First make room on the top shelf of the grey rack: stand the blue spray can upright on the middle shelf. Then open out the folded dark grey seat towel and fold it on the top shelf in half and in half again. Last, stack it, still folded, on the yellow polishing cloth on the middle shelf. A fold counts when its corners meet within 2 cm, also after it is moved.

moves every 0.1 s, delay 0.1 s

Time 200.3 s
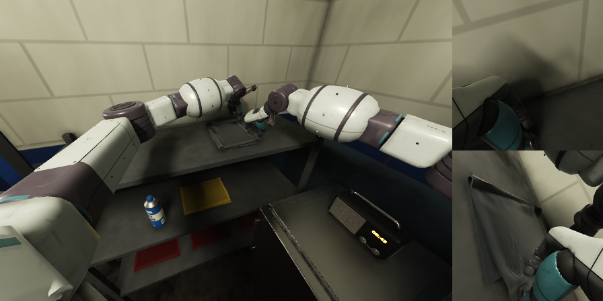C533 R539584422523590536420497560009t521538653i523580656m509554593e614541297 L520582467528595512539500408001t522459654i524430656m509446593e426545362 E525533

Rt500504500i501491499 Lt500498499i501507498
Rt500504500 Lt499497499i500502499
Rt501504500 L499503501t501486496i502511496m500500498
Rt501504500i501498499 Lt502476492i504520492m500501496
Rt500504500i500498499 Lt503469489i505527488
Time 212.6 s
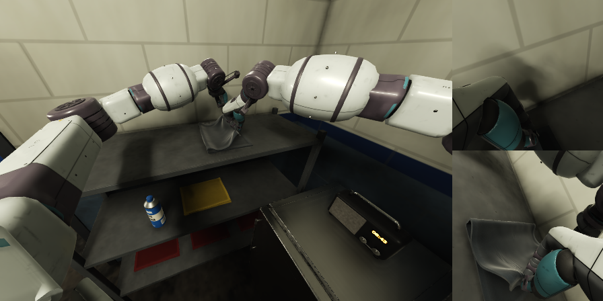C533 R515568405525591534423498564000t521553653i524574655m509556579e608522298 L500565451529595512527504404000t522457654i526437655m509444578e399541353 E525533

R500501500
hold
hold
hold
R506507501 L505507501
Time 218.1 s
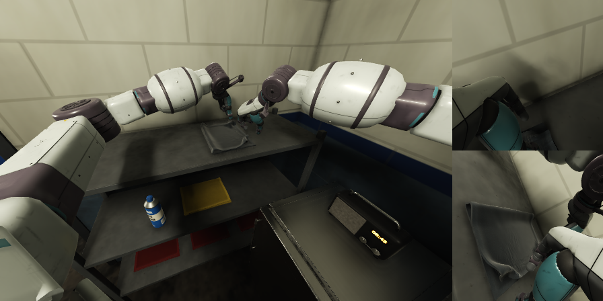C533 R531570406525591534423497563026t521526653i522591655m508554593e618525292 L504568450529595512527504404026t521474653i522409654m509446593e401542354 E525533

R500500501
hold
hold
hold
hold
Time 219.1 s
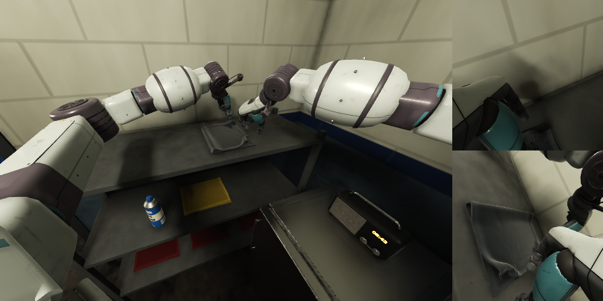C533 R531570405525591534423498564026t521526653i522591655m508554593e618525291 L504567449529595512527504404026t521474653i522409654m509446593e401541353 E525533

Re501525504
R500501500e500535506 L501501500
Re498536506
Re496535506
Re494534506
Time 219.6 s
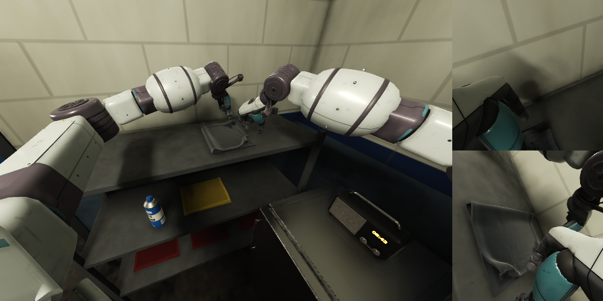C533 R531570405525591534423498564026t521526653i522591655m508554593e618538293 L504567449529595512527504404026t521474653i522409654m509446593e401541353 E525533

Re492535506
R499499500e490534506
Re488534505
Re487534505
Re488527504
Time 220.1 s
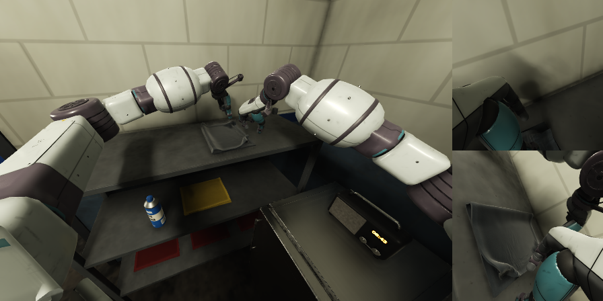C533 R531570405525591533423498564026t521526653i522591655m508554593e614556297 L504567450529595512527504404026t521474653i522409654m509446593e401541353 E525533

hold
hold
hold
hold
hold
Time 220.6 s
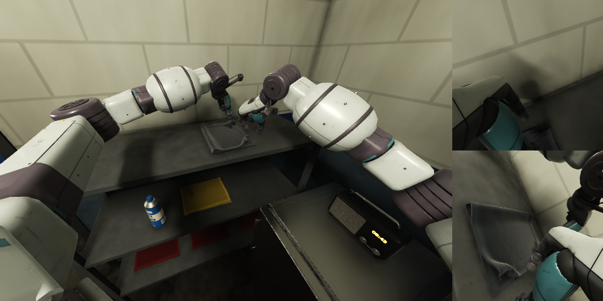C533 R531570405525591534423498564026t521526653i522591655m508554593e611563298 L504567450529595512527504404026t521474653i522409654m509446593e401541353 E525533

R499506503501498503500 L504505505496501499500
R496512506501497507500 L509510510493502498500
R496518508500497509500 L513514514490503498500
R494518509501497510500 L514515515490504497500
R492516508501498507500 L512515510493503498500
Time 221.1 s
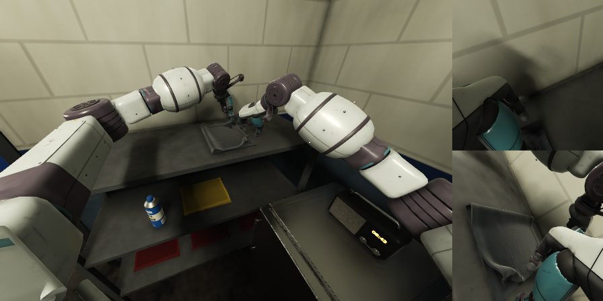C533 R529575408515592535421490561026t521526653i522591655m508554593e611569297 L508571453532595500523492403026t521474653i522409654m509446593e406542356 E525533

R489513505501499504500 L509515502497501499500
R486507503 L507509494
R485505502 L504506489
R485503503 L504504486500500500500
R487503504 L504504487e494498498
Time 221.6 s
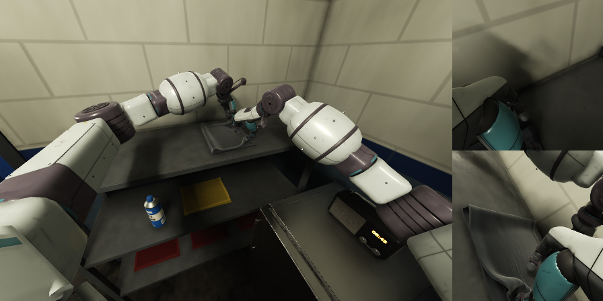C533 R523580410510593536421485559026t521526653i522591655m508554593e608575297 L513577452533594495521488403026t521474653i522409654m509446593e411545357 E525533

R492504503 L503506491
R496505502 L502508494
R498503500
L500501499
hold
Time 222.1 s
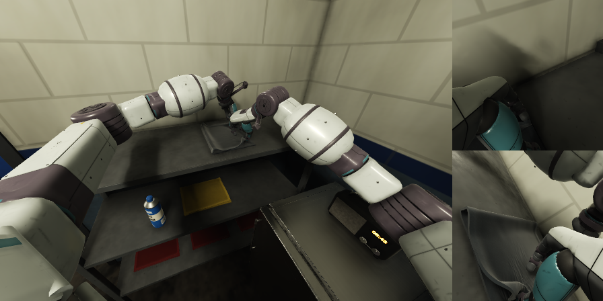C533 R519582411510593536421485559026t521526653i522591655m508554593e605575299 L513580448533594495521487403026t521474653i522409654m509446593e408545356 E525533

hold
R500501501
hold
L500500501
L500500501
hold
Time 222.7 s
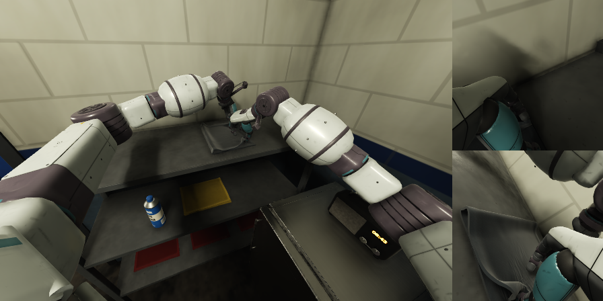C533 R519582411510593536421485559026t521526653i522591655m508554593e605575299 L513580448533594495521487403026t521474653i522409654m509446593e409545356 E525533

hold
R502501499 L500502502
R504502498 L499503504
R506502497 L499503506
R508501497 L499501507
R510501496 L499500507
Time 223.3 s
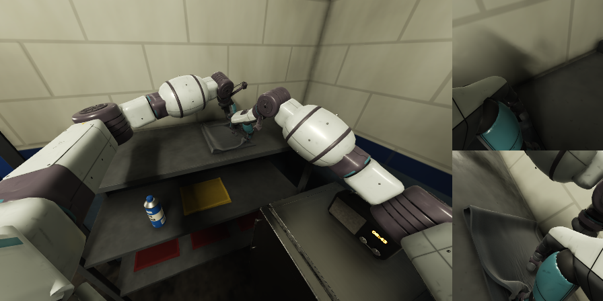C533 R521583411510593537421485559026t521526653i522591655m508554593e606576298 L513580450533594495521487403026t521474653i522410654m509446593e409546357 E525533

R510501496 L499500507
R509500496 L499500508
R509500496 L498500508
R510500495 L498500508
R510499495 L499499507
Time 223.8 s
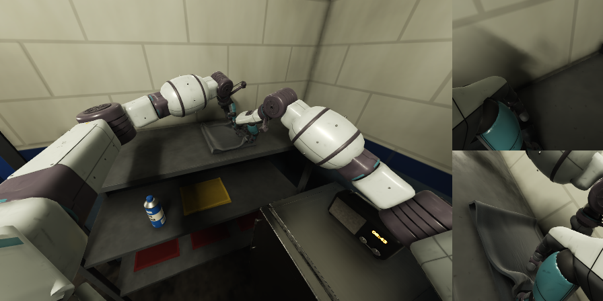C533 R525583408510592537421485559026t521526653i522591655m508554593e609577295 L512580454533594495521487403026t521474653i522410654m509446593e411546357 E525533

R509496496 L499496507
R508492496 L497491507
R506486497 L495485503
R503482498 L493479499
R501480499 L492476497e495488498
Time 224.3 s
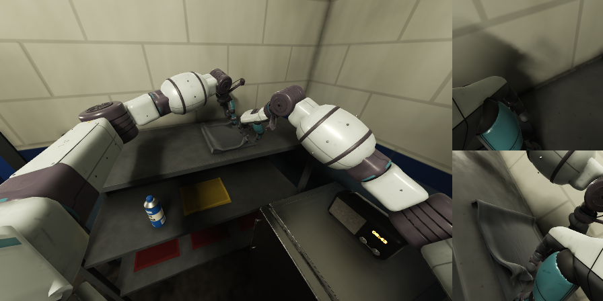C533 R530579406510593537421485559026t521526653i522591655m508554593e613576293 L511577457533594495521487403026t521474653i522410654m509446593e413544358 E525533

R500482500 L492478497
R501489500 L495487498
hold
hold
hold
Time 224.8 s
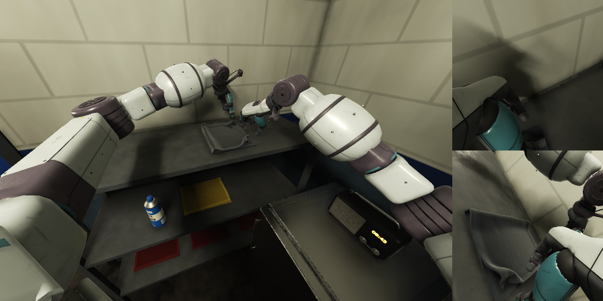C533 R531572406510593536421485559026t521526653i522591655m508554593e613572295 L508569456533594495521487403026t521474653i522410654m509446593e411541357 E525533

hold
R499499499
R499499499 L500499499
L500499499
hold
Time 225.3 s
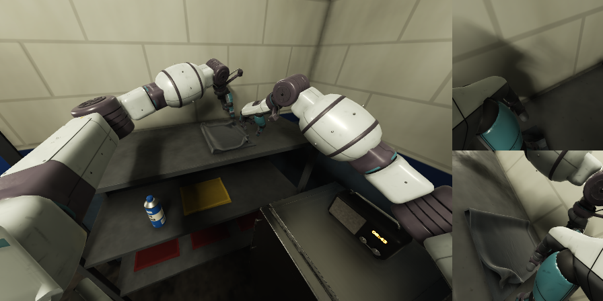C533 R530572406510593537421485559026t521526653i522591655m508554593e613572295 L508568456533594495521487403026t521474653i522410654m509446593e411541357 E525533

hold
R499500500
hold
R498501499500498500500 L500501499500499500500
R497504499500495499500 L503505498501498500500
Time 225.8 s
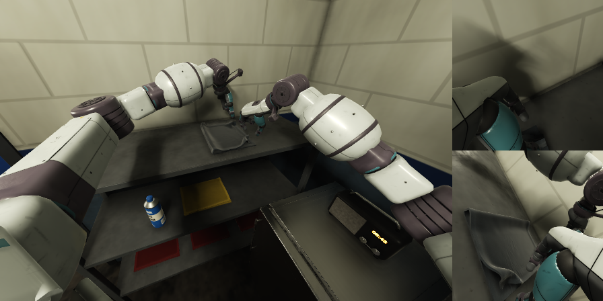C533 R530572406510593537421485559026t521526653i522591655m508554593e613572295 L508568456533594495521487403026t521474653i522410654m509446593e411541357 E525533

R494508499500491499500 L506510496501497500500
R491511500501487499500 L508513495501496500500
R490511500501486499500 L508513495502495501500
R491510499501487498500 L508513494502495501500
R491509499501490499500 L506511494
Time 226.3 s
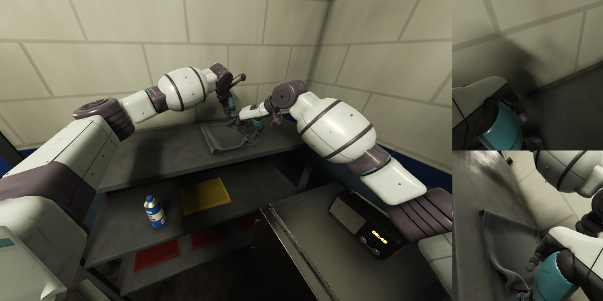C533 R526576406505592539412486544026t521526653i522591655m508554593e611574295 L511573454533594499527489404026t521474653i522410654m509446593e411543357 E525533

R491510500500495499500 L504511493500498500500
R491509502499498499500 L503510493501498500500
R491507503499499497500 L503509492503499501500
R491506502498499496500 L504507492505498502500
R491504501498498494500e492487509 L504505492506497502500e497498499
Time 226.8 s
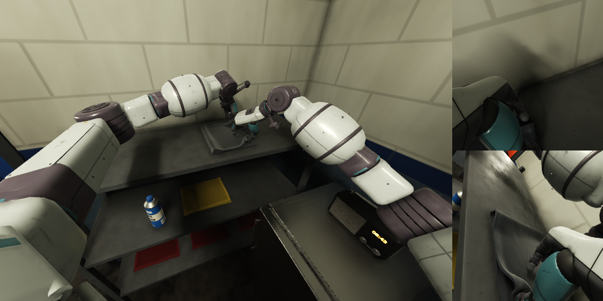C533 R522581406504592539407489535026t521526653i522591655m508554593e607575297 L513579450532595503532493405026t521474653i522410654m509446593e410545357 E525533

R494503501498498494500 L503504493506497502500
R496503501499499496500 L502504495504498502500
R498504501499500498500 L502505497
hold
hold
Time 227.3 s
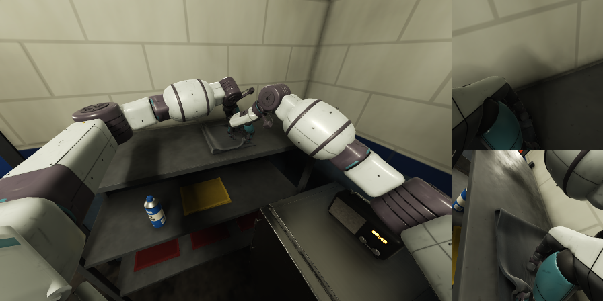C533 R519583407511593536406498534026t521526653i522591655m508554593e604571300 L515581448528595512536502407026t521474653i522409654m509446593e409545357 E525533

L500500500
Li500501500
R500500500
hold
R500502501 L500501501
L500501501
hold
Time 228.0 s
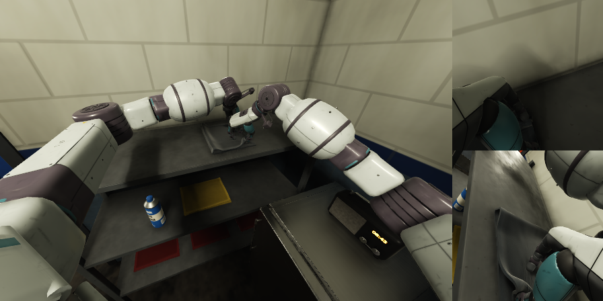C533 R519583407511593536406498534026t521526653i522591655m508554593e604571300 L515581448528595512536501407026t521474653i522410654m509446593e409545357 E525533

Ri500499500
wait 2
R501501501 L501501501i500500501
hold
Rt500499501 L500502500
R500501501 L500502500
Li500500499
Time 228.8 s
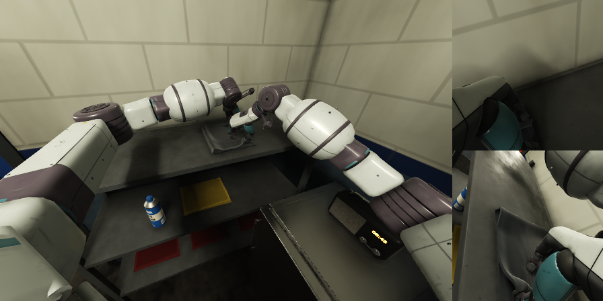C533 R519584407511593536406498534026t521526653i522590655m508554593e604572300 L515581448528595512536501407025t522474653i522410655m509446593e409545357 E525533

R500502501
Lt499501500
Rt501500500
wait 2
R501501501t501497499i499502499 L500502501t499506500i499495500
R502501500t501493499i499506499 L500502503t499510500i498490500
R503501500t501488499i499511499 L500501504t499515500i498486500
R504501500t501484500i499515500 L499501503t499518500i499483500
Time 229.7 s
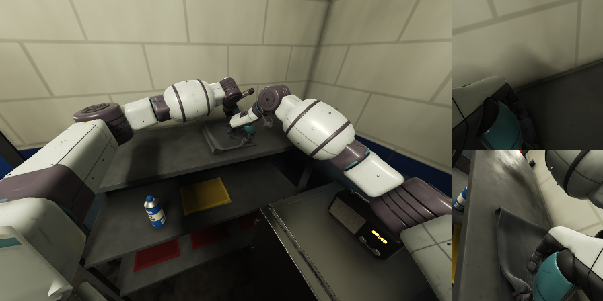C533 R520584407511593536406498534031t521522653i522594654m508554593e604572300 L515582449528595512536501407033t521479653i521404654m509446593e410545357 E525533

R504501500t501482500i500517500 L499502503t500520499i500483499
R503501499t500483499i500517499 L499502503t500516499i501487499
R503501499t500487499i500513499 L500501503t500511499i501497500
R503501500 L500501503t500495501i501506501m500500499
R504501500t500499500i501499501 L500501503t500481501i501516501m500500497
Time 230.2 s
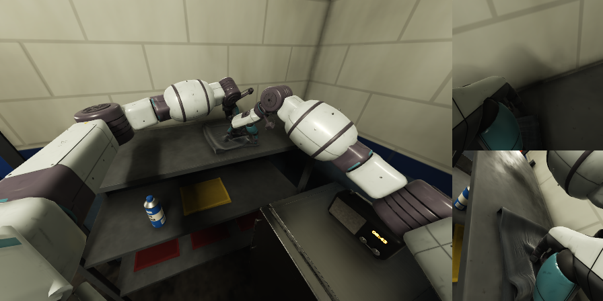C533 R521584407511593536406498534066t522500652i521617653m508554593e606572299 L514582450528595512536501407065t522501652i521386654m509446593e410546357 E525533

R504501500t500511502i501487502m500500498 L499501503t500494500i500504500m499500500
R504502500t500520501i501477501m500499496 L499502504i499500500
R503502500t501527500i502472500 L498503504t499492500i500509500m500500499
R503502500t501521499i502479499m500500496 L499502503t500484500i501518499m501500496
R503502500t501515498i501486498m500500496 L499502503t499499501i500497500m500500501
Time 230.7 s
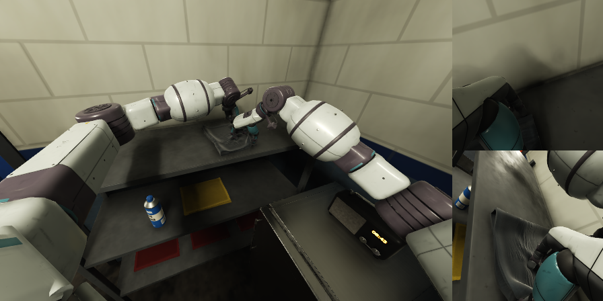C533 R523584407511592537406498534032t521521653i522593655m508554589e607572299 L514582452529595512536501407046t522490653i521400655m508446591e410546357 E525533

R503503500t501509499i500492499m500500496 Lt499506500
Rt500504500m500500496 Lt498509500
Rt500500501i500499500m500500496 Lt498507499
Ri500499500m500500497
Rm500501499
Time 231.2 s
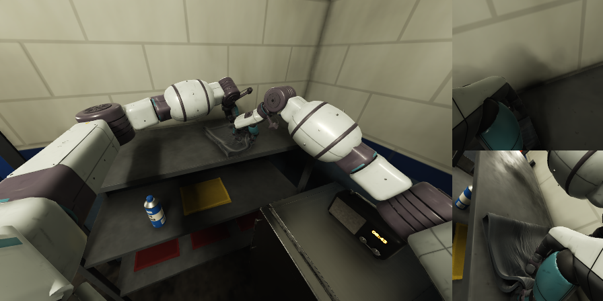C533 R524584406510592537406497534017t521531653i523584654m508554583e607573298 L513582452529595512536501407053t522493653i521393655m508446593e411546357 E525533

Rm500501502 Lt498502500
Ri500500501m500500504 Lt498501500
R501501500501500503500t500498500m500500504
R502499500503500509500t500499500m500500504 Lt498500500
R504499500504500514500m500500504 Lt498499500
R506499500505500516500
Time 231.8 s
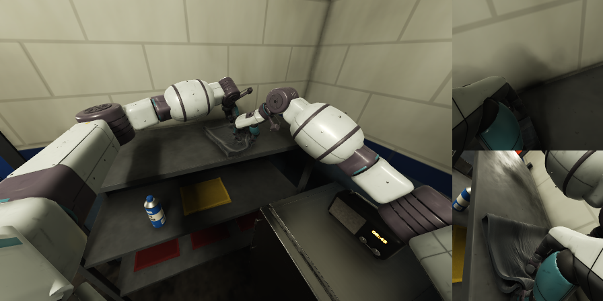C533 R524584406505592538406491534019t521530653i523585655m508554586e609576296 L514582452529595512536501407054t522494653i521393655m508446593e411546357 E525533

R508500500505500514500m500500503 Lt498498500
R508502501504500510500t501498501i500503500m500500503 Lt498498500
R509503502502500506500t501493501i499506500 Lt498498500
R509503503t501487501i498509500m500500502 Lt498498500
R509503502t502481501i499510500
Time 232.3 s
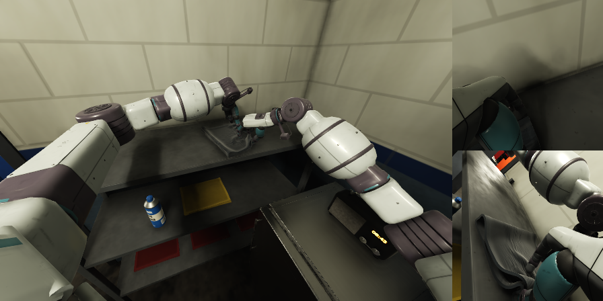C533 R527583406487588545410471532018t520532653i523588655m509554591e613586290 L514582452529595512536501407053t521493653i521393655m508446593e411546358 E525533

R510504502t502477500i499511500 Lt498497500
R510504502t503474500i500511500
R510505502t505472499i500511500
R508505501t506474498i500508500
Rt507477498
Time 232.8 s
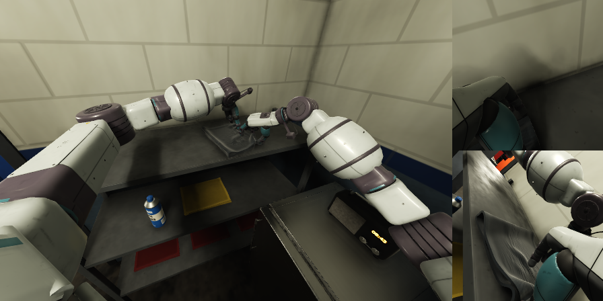C533 R531582407487588545410470532047t518512653i521605655m509554592e614586289 L514582452529595512536501407052t521492653i521393655m508446593e411546358 E525533

Rt508481498
Rt509485498 Lt499495501
Rt510487499
Rt512489499 Lt499494501
Rt513490499 Lt499493500
Rt514491499
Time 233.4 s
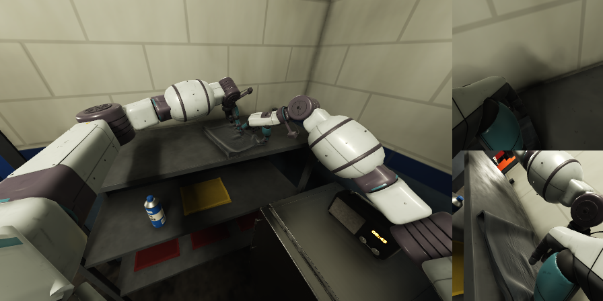C533 R532581406488588545409471531058t517503652i521609655m509554592e615585289 L514582452529595511536500407054t521494654i521393655m508446593e411546358 E525533

Rt515492499 Lt499493500
R502507501t515493499
Rt516494499 Lt499493500
R501501502500500500500t515496499
R499500502t514497500
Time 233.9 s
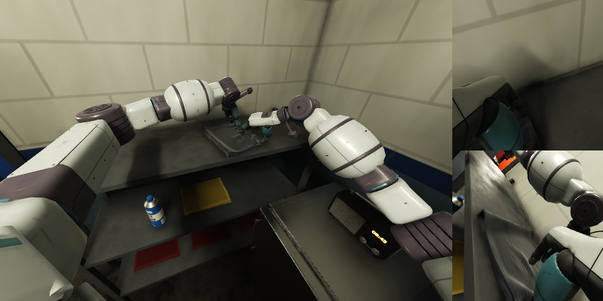C533 R533581407488588545409472531057t520504651i521609655m509554592e615585289 L514582452529595511536500407053t521492654i521393655m508446593e411546358 E525533

R498499501499501503500t510497500
R498498503498502501500t505498500
R498495506498501497500t502497500 Lt499494499
R498492508497500495500t500497500
R498492509497500494500t494501501
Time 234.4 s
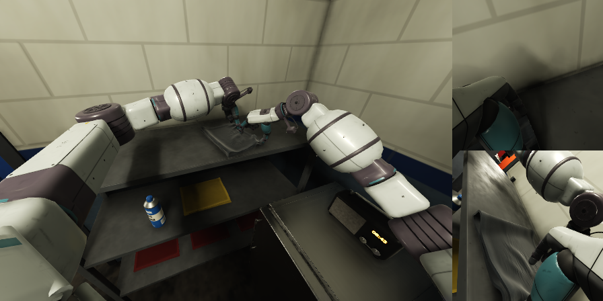C533 R532579408491590543408476532058t530503652i521609655m509554592e613582291 L513582452529595512536501407048t521488653i521393655m508446593e410546357 E525533

R498494507498500495500t492503501 Lt499499500
Rt493504501 Lt499500500
Lt499502501
hold
Lt499503500
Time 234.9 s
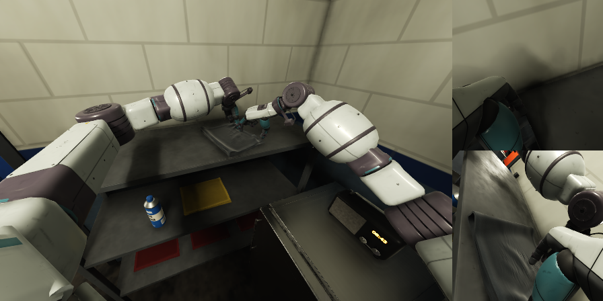C533 R532577410496591541407481532055t521506653i521609655m509554592e611576295 L513582452529595512536501407048t521487653i521393655m508446593e410546357 E525533

Lt499503500
Lt499504500
R500503501
Lt499503500
R500502500 Lt499503500
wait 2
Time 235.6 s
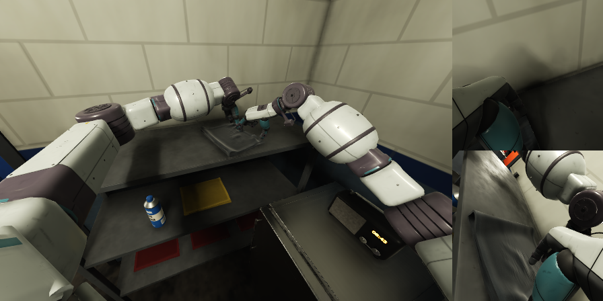C533 R532577410496591541407481532054t521506653i521609655m509554592e611576294 L513582452529595512536501407052t521492653i521393655m508446593e410546357 E525533

R499506504500501499500
R498510507499501499500
R497513508499501498500 Lt499501499
R498512508499501498500
R498510505
R499508503
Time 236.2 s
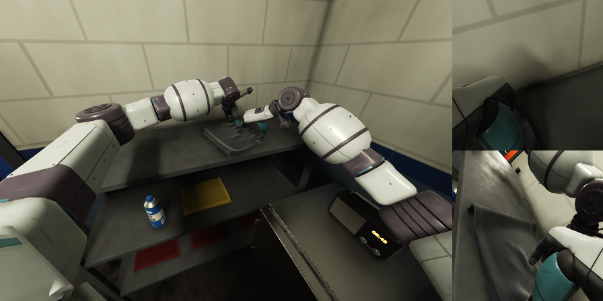C533 R531582413499592540407484534054t521506653i521609655m509554592e609577296 L513582452529595512536501407053t521493653i521393655m508446593e411546357 E525533

R499506501
hold
R500505502t503500501
Lt499500501
Rt504500501
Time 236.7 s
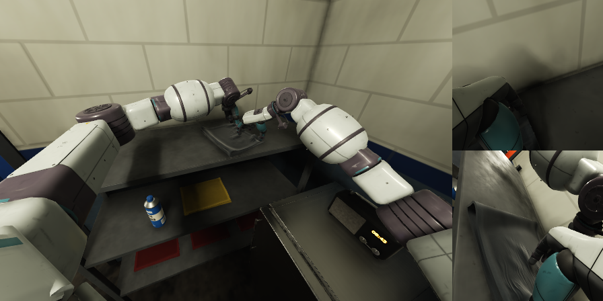C533 R530583413500592540407485534054t519506653i521609655m509554592e608577297 L513582452529595512536501407053t521493653i521393655m508446593e411546358 E525533

R500504501 Lt499499501
R500503501t504500500
R500502501t505500500
R500502500
R501502498t505500500
R502502497t505500500
